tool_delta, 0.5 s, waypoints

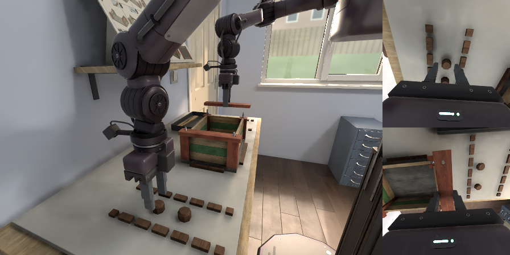R 143 162 732, 0 100 0, 37 0 93, 33. L -84 272 315, 0 100 -1, 37 0 93, 40. Camera 323, -1 34 94, 100 3 0

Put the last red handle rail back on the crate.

R502473509501501500467 L500500500500500500500
